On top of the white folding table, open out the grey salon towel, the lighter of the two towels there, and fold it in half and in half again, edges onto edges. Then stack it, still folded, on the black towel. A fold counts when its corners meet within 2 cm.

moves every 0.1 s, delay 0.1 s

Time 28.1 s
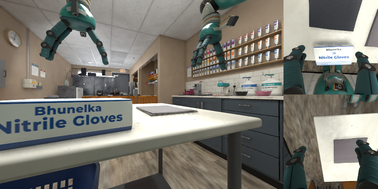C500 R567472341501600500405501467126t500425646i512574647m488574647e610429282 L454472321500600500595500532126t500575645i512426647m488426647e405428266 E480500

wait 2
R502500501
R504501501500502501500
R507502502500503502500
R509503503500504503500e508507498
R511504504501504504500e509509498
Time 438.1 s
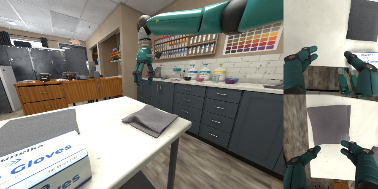C513 R508515363500600500435500424052t500465645i512534647m488534647e575463331 L386491255480595522576500565070t500544646i512458647m488457647e392462172 E460514

R499515501499500499500e498516506 L499515501499500499500e495514504
R500526501498500498500e500530511 L498525502498500498500e490527507
R500532500e502537513 L499531502e487534507
R500525501e505534510 L500524501e489532504
R501520500e505531508 L501520498e492530503
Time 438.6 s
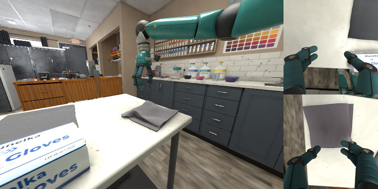C514 R506519363503600497435499424052t500465645i512534647m488534647e572467334 L383496256483596520576500565070t500544646i512458647m488457647e386466174 E460514

R501518499501501501500e504530506 L501519497e493528503
R500516500e503527505 L501516499e494525503
R500515501e502526505 L500514500501500501500e495524504
R500511500501500501500e501526504 L501511499e495525505
R500506499e501523503 L501506499501500501500e496520506
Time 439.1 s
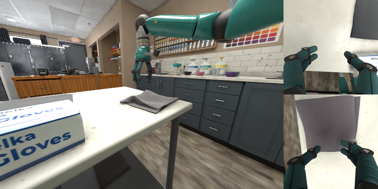C514 R503511364501600498434500425052t500465645i512534647m488534647e570465338 L379488258481596522577500564070t500544646i512458647m488457647e377463178 E460514

R500500500e500512502 L501500500e499508504
Re500504501 Le500502501
hold
R500503500500500500500
hold
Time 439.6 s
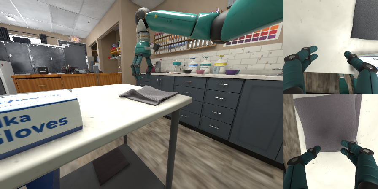C514 R502508365500600500435500424052t500465645i512534647m488534647e570468341 L380485257480595523576500565070t500544646i512458647m488457647e378464179 E460514

R501501500500498500500t500494500i500506500m500506500 L500501500
R503502500500494500500t500493500i500507500m500507500
R506502500500490500500
R508503500500486500500
R510504501500483500500
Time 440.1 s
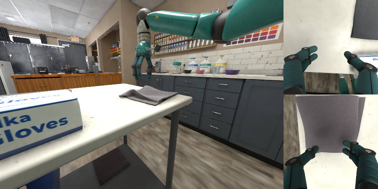C514 R503509365500600500442500419064t500459645i512540647m488540647e572467341 L380486257480595522576500565070t500544646i512458647m488457647e378464179 E460514

R510503501500482500500
R510503501500482500500
R510503501500482500500
R510503501500482500500
R510503501500482500500
